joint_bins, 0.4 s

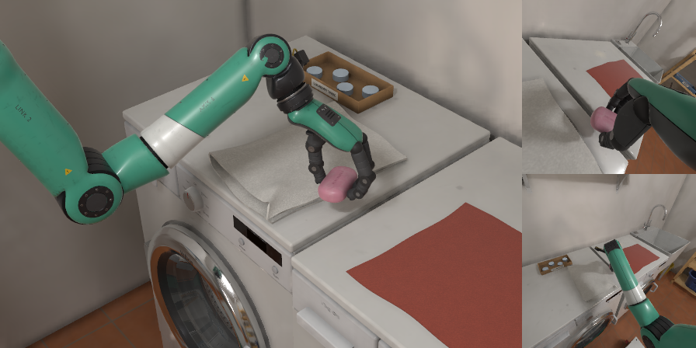R joints 9 17 101 -32 -95 51, 642 -186 77, 0 0 -100, 36 -93 1, 50, tips 22 23 153, 30 93 154, 6 94 154. Camera -152 -1028 962, 48 64 -60, 79 -62 -4

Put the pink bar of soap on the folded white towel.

103 141 110 114 111 162 75 128 128 128 128 128 128 128 128 128
